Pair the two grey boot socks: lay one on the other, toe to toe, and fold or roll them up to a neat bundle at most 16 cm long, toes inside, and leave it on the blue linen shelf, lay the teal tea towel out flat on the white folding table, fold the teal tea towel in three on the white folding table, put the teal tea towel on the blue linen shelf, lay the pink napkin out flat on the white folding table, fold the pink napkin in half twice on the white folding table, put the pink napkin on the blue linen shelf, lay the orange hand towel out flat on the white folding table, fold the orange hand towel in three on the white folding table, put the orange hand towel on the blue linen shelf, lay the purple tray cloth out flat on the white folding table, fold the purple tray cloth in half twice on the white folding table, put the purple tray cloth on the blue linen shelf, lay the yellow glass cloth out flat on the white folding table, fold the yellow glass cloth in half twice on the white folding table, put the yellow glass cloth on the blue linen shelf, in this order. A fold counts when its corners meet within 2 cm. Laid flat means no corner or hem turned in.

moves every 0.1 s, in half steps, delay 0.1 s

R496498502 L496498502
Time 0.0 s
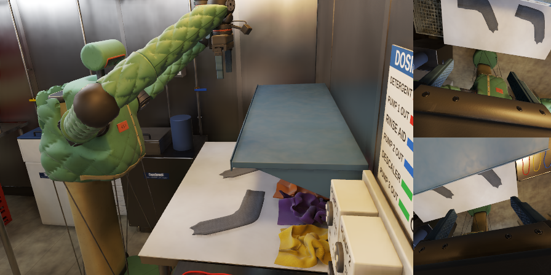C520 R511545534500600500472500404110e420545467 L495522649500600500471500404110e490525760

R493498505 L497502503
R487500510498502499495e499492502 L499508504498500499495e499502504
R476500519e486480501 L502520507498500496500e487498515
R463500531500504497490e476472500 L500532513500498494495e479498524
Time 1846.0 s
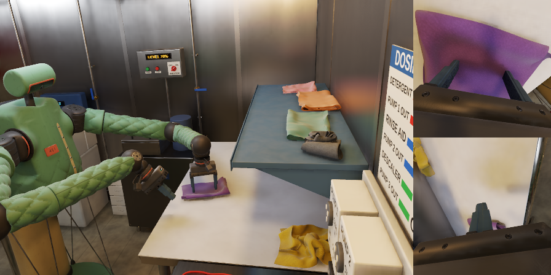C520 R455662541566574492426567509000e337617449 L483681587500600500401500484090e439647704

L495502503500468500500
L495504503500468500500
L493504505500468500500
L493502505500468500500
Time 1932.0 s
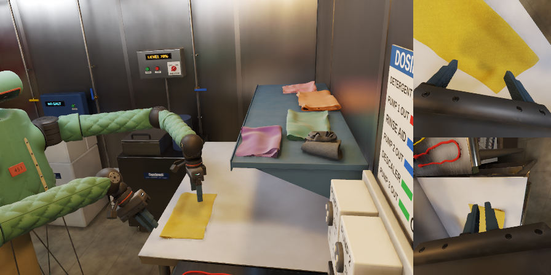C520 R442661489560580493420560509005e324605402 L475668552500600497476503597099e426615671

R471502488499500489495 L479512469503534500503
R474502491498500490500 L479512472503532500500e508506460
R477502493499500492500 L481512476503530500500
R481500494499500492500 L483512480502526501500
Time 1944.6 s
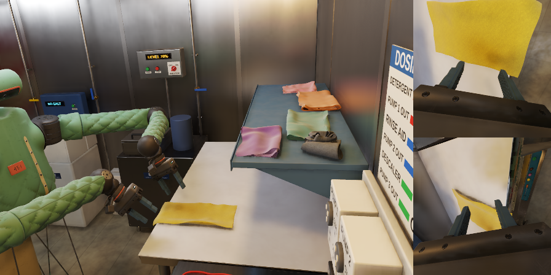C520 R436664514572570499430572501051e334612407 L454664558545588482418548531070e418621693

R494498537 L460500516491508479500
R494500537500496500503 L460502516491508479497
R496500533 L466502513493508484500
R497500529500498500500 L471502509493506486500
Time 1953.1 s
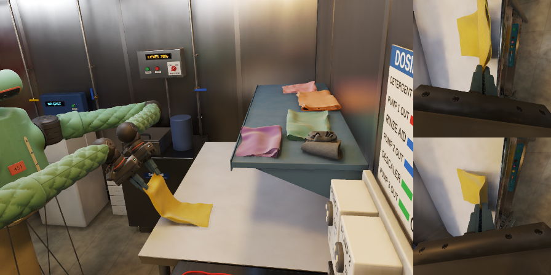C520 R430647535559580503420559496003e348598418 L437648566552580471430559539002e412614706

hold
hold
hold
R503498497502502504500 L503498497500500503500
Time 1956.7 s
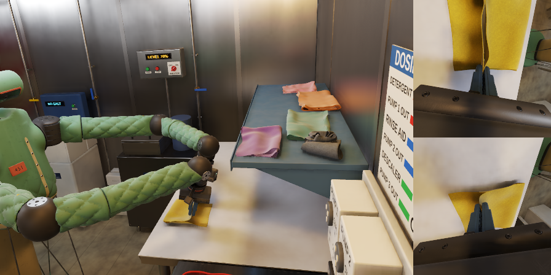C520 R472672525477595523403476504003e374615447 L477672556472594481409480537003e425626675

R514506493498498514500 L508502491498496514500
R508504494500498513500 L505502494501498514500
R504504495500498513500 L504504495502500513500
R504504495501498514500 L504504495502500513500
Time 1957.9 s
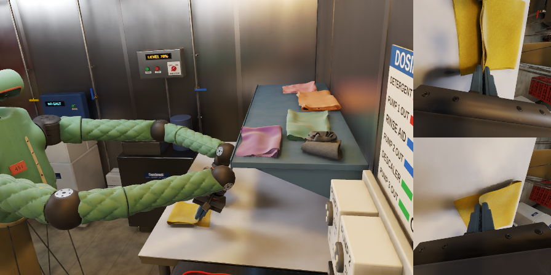C520 R477676523453585523412452501003e383619464 L482675554449584481416457534002e427630662

hold
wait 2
R497496497500500500514 L496496499500500500514
R497496497500500500511 L494496500500500500511
L496498502502500501500
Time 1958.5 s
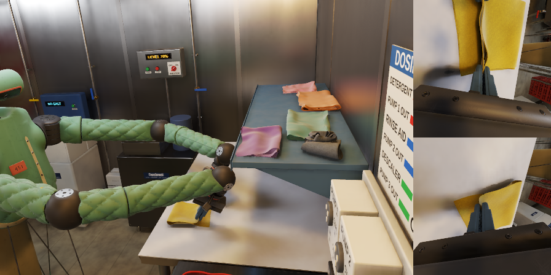C520 R477676523453585523413451501003e384619464 L481675554449584481416457534002e427630662

R496498499500502500513 L496498502502502501505
R497498497 L496498502
L496498502
R503496497 L500498500
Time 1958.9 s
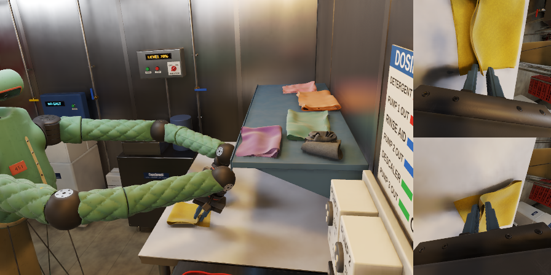C520 R477676523453585524413451501017e383619464 L481676555449584482417456535018e427630662

R508494497500500497500 L505496497500500497500
R511494496498500496500 L511496493500500494500
R514494496500500494500 L516496493500500494500
R517496496498500493500 L520496496500500494500
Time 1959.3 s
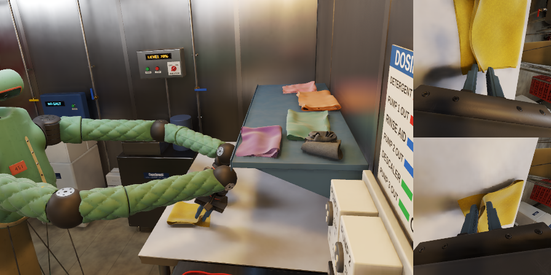C520 R479676522454586523412453502018e384619465 L483676555450585482416458535018e427630662

R518496494498500493500 L520494496498500493500
R517496496499500492500 L521494497498500490500
R517496496498500490500 L521494497498500490500
R515494495498500490500 L517494496499500489500
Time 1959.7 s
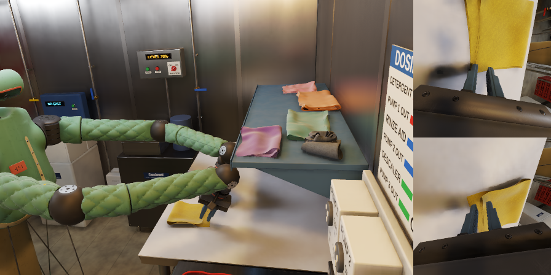C520 R484676522459588523410457502018e385618468 L488675554454587481414463535018e428629660

R514492496499500489500 L511494496499500489500
R508490497497500485500 L508492497499500486500e502494488
R504488498497500482500 L504488498497500482500
R504482498497500479500 L503480500497500479500
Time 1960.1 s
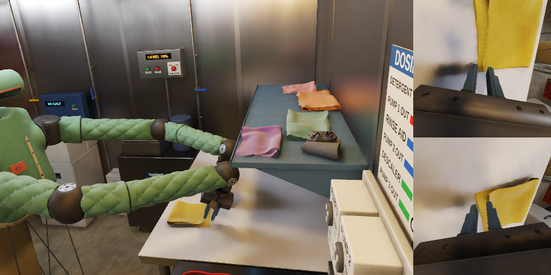C520 R487675521467592521406465503018e385616466 L491675553462590480411471536018e428627660

R504476498497500476500 L501476498495500478500
R501476498497500476500 L500476497495500478500
R498478496497500479500 L500478500495498478500
R494480500497500479500 L494478498495500478500
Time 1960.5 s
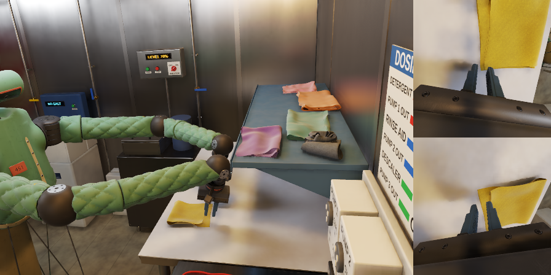C520 R489671521482597519402481503018e381613459 L492671553477595478408486536018e427624667

R489482501497500476500 L489478501495500478500
R482478503497500476500e484488473 L482478500495500478500e495492522
R475474502497500476500 L476478503497500476500
R473476504497500479500 L473478504498500477500
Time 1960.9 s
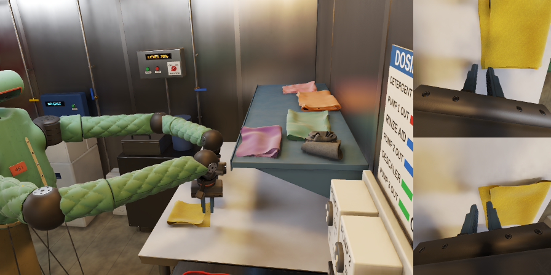C520 R487668521499599516400498503018e376609450 L490667553493596474407503536018e425622674

R476484503497500482500 L473484504497500482500
R482488503499500486500 L479488500496500486500
R486494501499500492500 L486490501498500490500
R492496501 L492494501
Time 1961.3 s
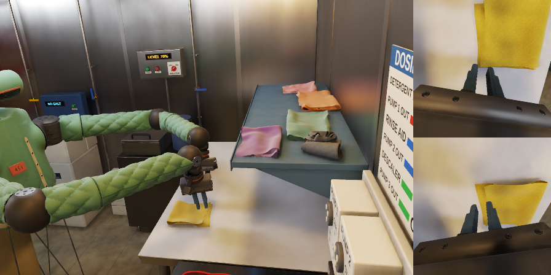C520 R482664522513598513401513503018e370605442 L485664554508596472408518536018e423620682

hold
hold
hold
R487496500500500500497
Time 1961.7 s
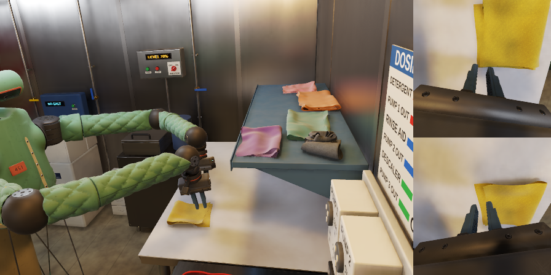C520 R482664522514598513401514503018e370605441 L485664555510595472409520536018e422620683

R474496499499502502491
R459498502496504505500
R446498504495504506500
R437500506494504508500
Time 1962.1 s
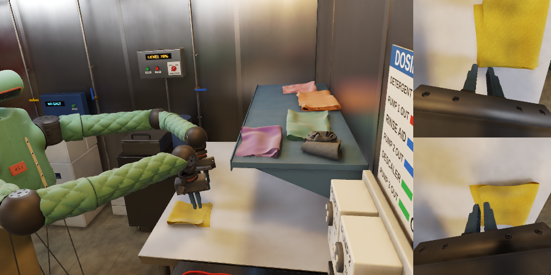C520 R477664523513598512401513504008e368604439 L485663555509596472409520536018e422620683

R435502508492504509492
R441502508494504508500
R449500507494504508500
R454502505495504509500
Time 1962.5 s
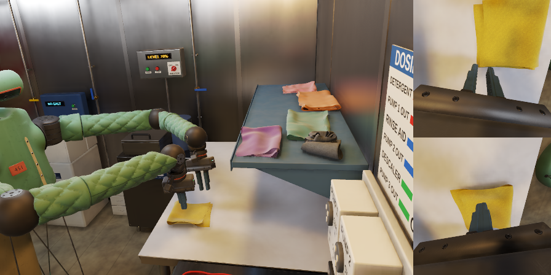C520 R464665524508599506401508507000e366603436 L485663555509595472409520536018e422620683

R456506505496504507500
R461514503495504506500
R466518503495504506500
R475520502496502505500
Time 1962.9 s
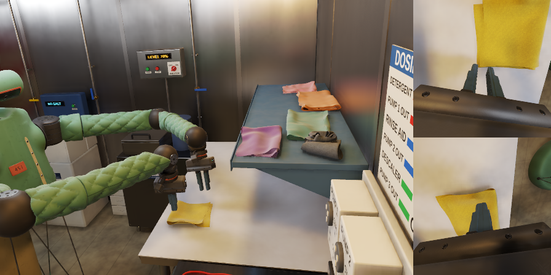C520 R455667526503600502401503510000e364602434 L485663555509596472409520536018e422620683

R483520501497502503500
R489520501
R496518499e511512512
R497516497
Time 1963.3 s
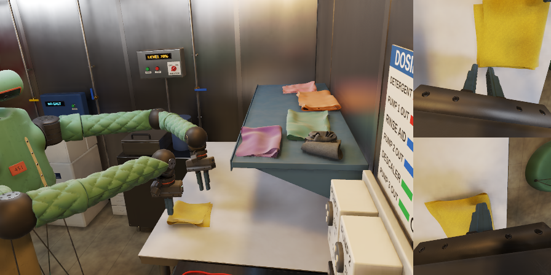C520 R452672526501600500401501512000e365604434 L485663555509596472409520536018e422620683

R498516499
R497518500
R497516500
R497510500
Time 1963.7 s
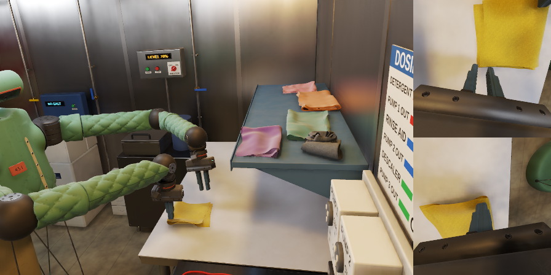C520 R452676526501600500401501512000e365605435 L485663555509596472409520536018e422620683

R498506499
R498502499
R501500498
R504500498
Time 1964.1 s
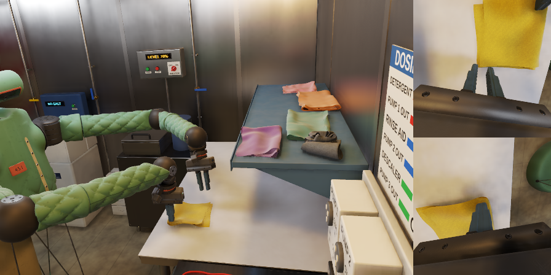C520 R452678526501600500401501512000e365606435 L485663555509596472409520536018e422620683

R504500498
R506498500
R506496500
R505494497
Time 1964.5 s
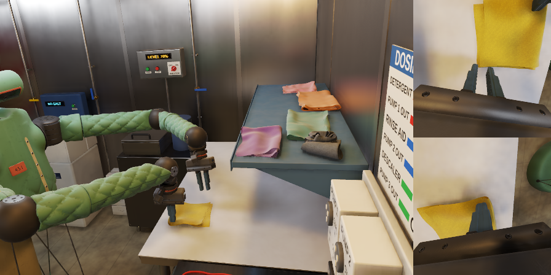C520 R453679526501600500401501512000e366607435 L485663555509596472409520536018e422620683

R504494495
R505494497
R504496498
R503496500
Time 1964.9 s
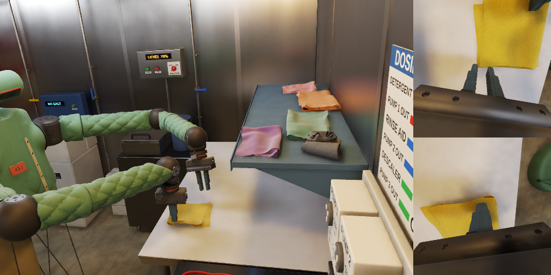C520 R455678526501600500401501512000e366606436 L485663555509596472409520536018e422620683

R501496498
hold
R498496499
hold
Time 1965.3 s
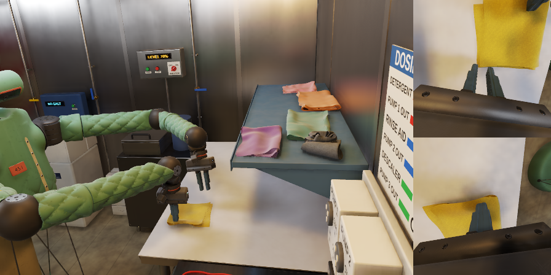C520 R456678526501600500401501512000e366606437 L485663555509596472409520536018e422620683

hold
R497490500 L500496497499500502495
R496482502 L504496495499498504489
R494472500 L508496494496496507500
R494468498500500497500 L509496492495496509495
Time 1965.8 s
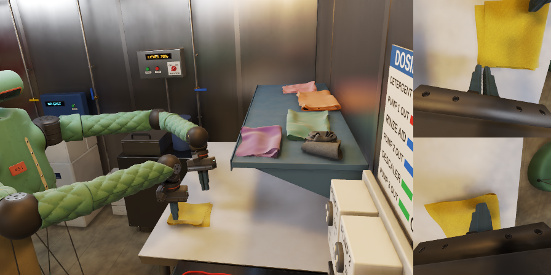C520 R456676526501600500401501512000e367606437 L486663554507595471408518535005e423620682

R491470498 L509496489495496509500
R488476498500498497500 L509496487496496507500
R487484500501500496500 L508498481496494507500
R484492500501500496500 L506500474496492507500
